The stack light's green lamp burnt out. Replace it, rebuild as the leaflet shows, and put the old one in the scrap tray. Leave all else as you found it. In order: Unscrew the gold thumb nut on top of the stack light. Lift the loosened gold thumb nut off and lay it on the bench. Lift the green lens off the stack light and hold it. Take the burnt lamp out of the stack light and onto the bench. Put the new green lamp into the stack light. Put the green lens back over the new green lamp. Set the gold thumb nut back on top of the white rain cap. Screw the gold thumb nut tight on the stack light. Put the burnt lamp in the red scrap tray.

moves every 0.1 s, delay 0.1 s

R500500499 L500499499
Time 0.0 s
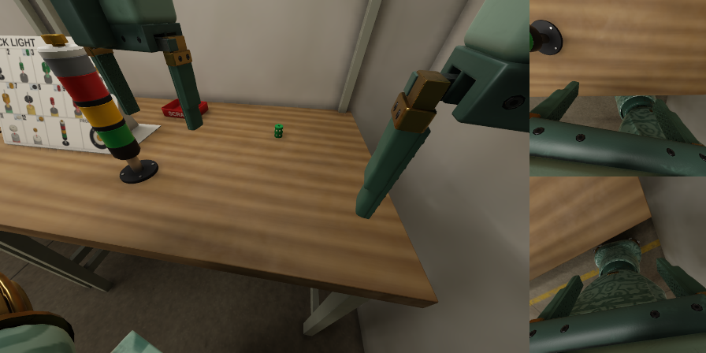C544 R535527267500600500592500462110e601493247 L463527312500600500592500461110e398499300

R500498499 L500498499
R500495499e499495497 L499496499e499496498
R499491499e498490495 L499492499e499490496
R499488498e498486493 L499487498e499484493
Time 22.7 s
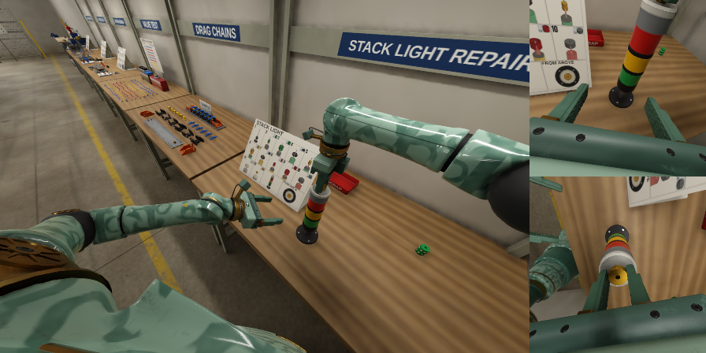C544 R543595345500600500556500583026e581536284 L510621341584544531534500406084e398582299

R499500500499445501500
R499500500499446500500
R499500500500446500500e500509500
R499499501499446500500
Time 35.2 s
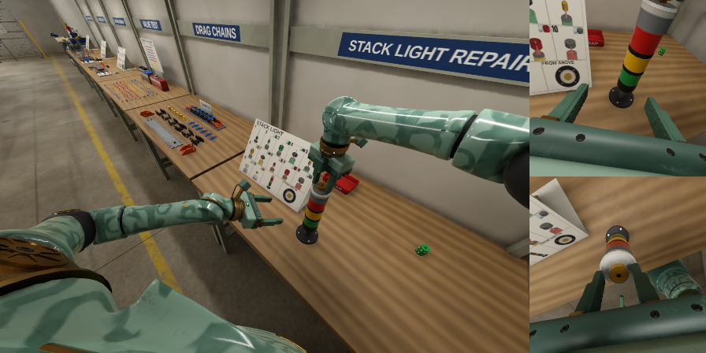C544 R543595345500600500546500411040e578527283 L510621341584544531534500406084e398583299

R501499499500545500500
R500499499500521500500
hold
R500500500500500500500
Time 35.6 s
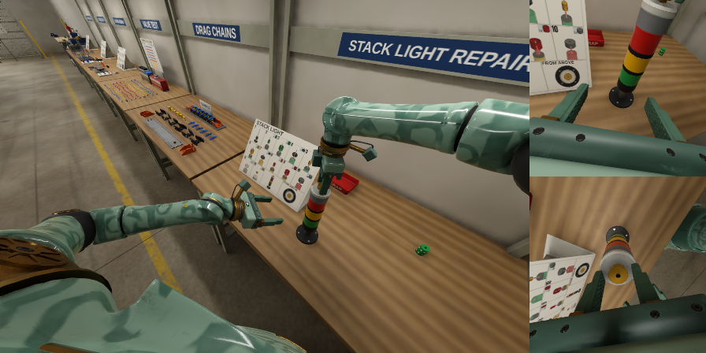C544 R543595345500600500487500401040e577523283 L510621341584544531534500406084e398583299

R500500500500500500460
hold
hold
hold
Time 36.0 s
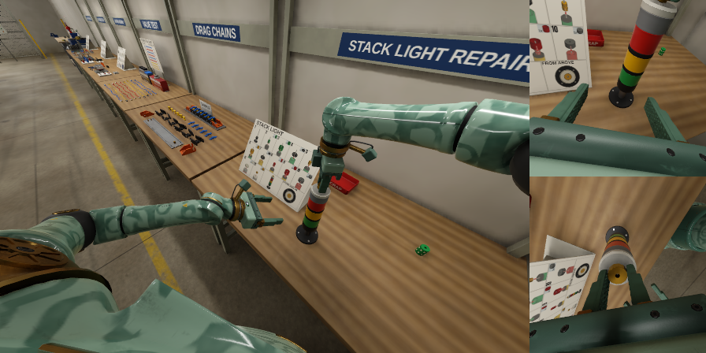C544 R543595345500600500486500401027e577524283 L510621341584544531534500406084e398583299

R500499500500487500500
R500499500500465500500e503504500
R500499500500449500500
R500499501500443500500
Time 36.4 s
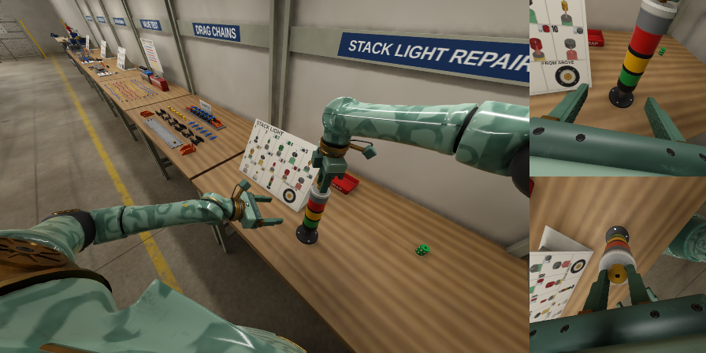C544 R543595345500600500508500400026e577524283 L510621341584544531534500406084e398583299

R500499501499443500500
R499499501499442500500
R499499501499442500500
R499499501499442500500
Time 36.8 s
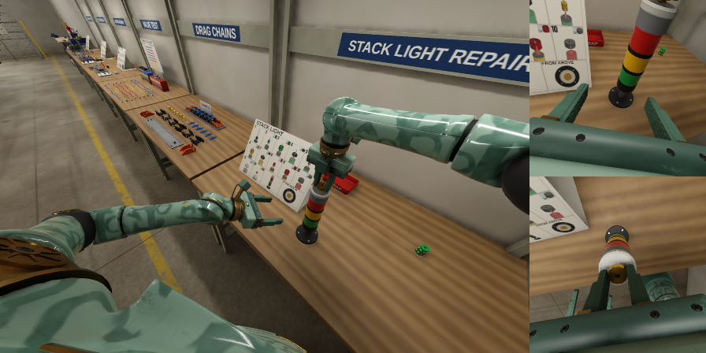C544 R543595345500600500579500439026e580530284 L510621341584544531534500406084e398583299

R499499501499442500500e501510500
R499499501500443501500
R498499502500443501500
R498499502500443501500
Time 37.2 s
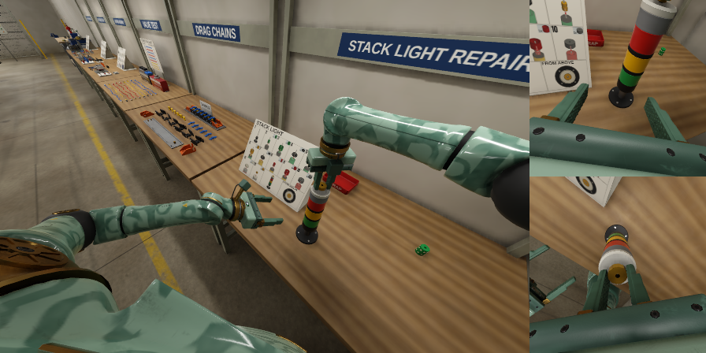C544 R544595345500600500598500518026e581535284 L510621341584544531534500406084e398583299

R498499501500443501500
R498499501500443501500
R497499501499443501500
R497499501499442501500
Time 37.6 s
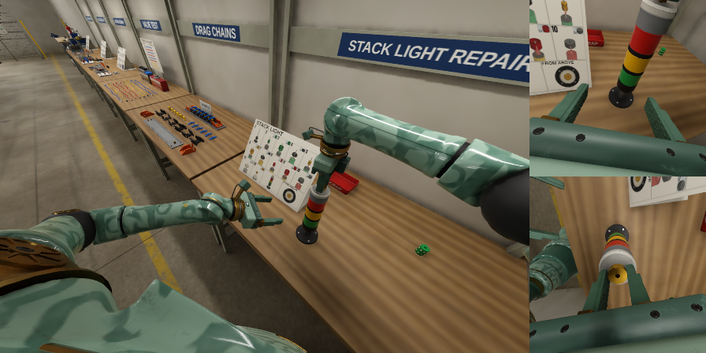C544 R544595345500600500553500585026e582540283 L510621341584544531534500406084e398583299

R497499501499443501500
R497499501500443501500
R497499501500443501500
R497499500499442500500
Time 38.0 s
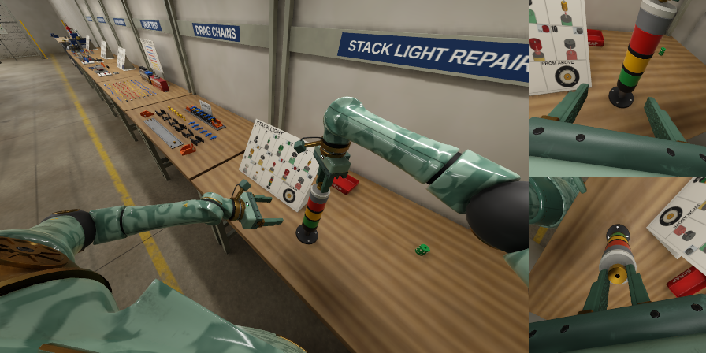C544 R544595345500600500473500596026e581545283 L510621341584544531534500406084e398583299

R497499500499442500500
R497499500499442500500
R497499500499442501500
R497499500500443501500
